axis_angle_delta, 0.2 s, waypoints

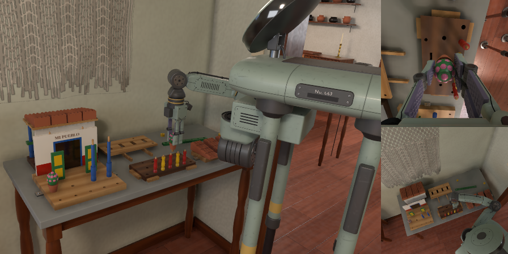R 549 -120 103, 0 1 -100, -96 27 0, 34. Base. Camera -108 941 590, 45 -83 -33, -86 -50 7

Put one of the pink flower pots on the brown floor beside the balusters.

position: -0.7 -2.9 -1.9; rotation: -0.18 -0.02 -0.98 3.9; gripper: 3.0
